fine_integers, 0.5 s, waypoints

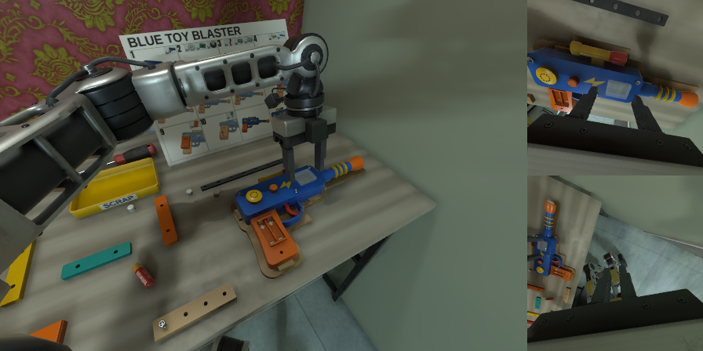R 322 -269 287, 0 0 -100, -26 -97 0, 15. L 457 0 70, -20 -16 -97, 63 -78 0, 62. Base. Head 12 45. Camera 120 17 379, 69 15 -71, 21 -98 0
32194,-26933,28730,31137,-4135,-16,1533,45658,38,7033,28581,10156,-3738,6181,0,0,0,2112,7854

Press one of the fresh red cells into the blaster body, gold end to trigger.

32174,-26922,28739,31135,-4134,-9,1533,40588,17879,9760,29047,10906,-1547,6181,-2,3,2,2108,7853
